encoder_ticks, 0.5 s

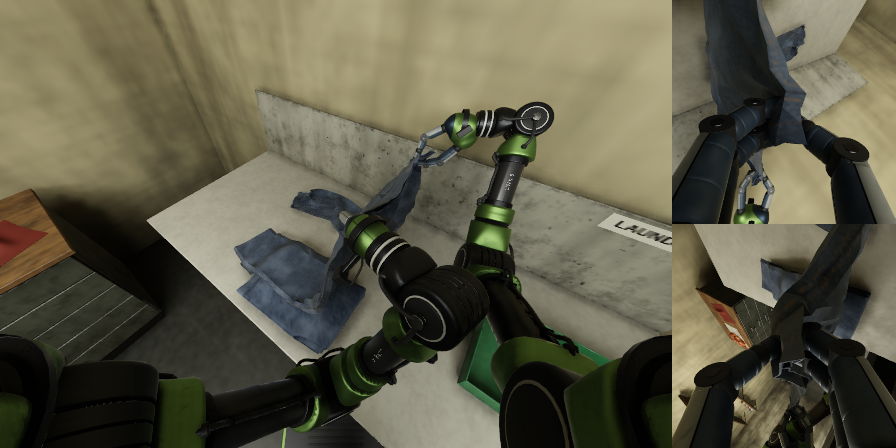R joints 21 52 86 -93 98 -23, 656 -231 453, 1 71 -70, -48 -61 -63, 0, tips 0 -7 145, 12 5 148, -12 5 147. L joints -69 30 132 -102 -98 -135, 408 -37 456, 76 16 -63, 37 69 63, 0, tips 0 5 145, 12 -7 147, -12 -7 148. Torso joints 620. Base. Head 0 49. Camera 113 -3 803, 66 0 -75, 0 -100 0
2292,2638,3024,991,3161,1785,0,0,-7,145,12,5,148,-12,5,147,1259,2394,3547,887,929,517,0,0,5,145,12,-7,147,-12,-7,148,620,0,0,2048,2049,2603

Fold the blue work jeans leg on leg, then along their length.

2294,2545,3028,977,3152,1697,0,0,18,130,12,-18,135,-12,-15,136,1249,2220,3567,935,932,708,0,0,-21,129,12,16,136,-12,16,136,620,0,0,2048,2049,2602
